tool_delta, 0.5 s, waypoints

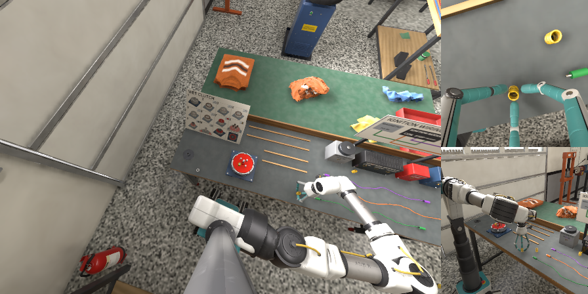R 490 1087 128, 0 100 0, 48 0 -88, 27, tips 0 -20 199, 17 10 199, -17 10 199. Base. Camera 1115, -1 93 38, 100 1 0

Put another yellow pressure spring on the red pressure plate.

R500500500500500500485t500506501i493496500m505497500 B500500500
